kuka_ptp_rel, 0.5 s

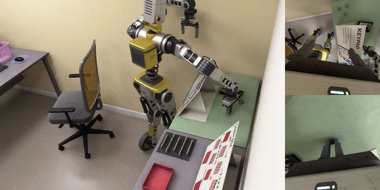R joints 75 113 -122 102 -94 44 -105, 139 -561 29, 0 0 -100, -100 -5 0, 15. L joints 125 -9 -82 86 125 -94 99, 260 -131 422, 0 0 -100, 0 -100 0, 110. Torso joints 478. Base. Camera -1010 -1199 1197, 47 64 -61, 74 -66 -12

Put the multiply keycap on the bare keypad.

R: PTP_REL {A1 -0.83, A2 2.24, A3 3.44, A4 1.85, A5 0.30, A6 2.79, A7 -0.63}
R: GRIP(12.0)
L: PTP_REL {A1 -0.01, A2 -0.04, A3 -0.01, A4 -0.09, A5 0.00, A6 -0.02, A7 -0.04}
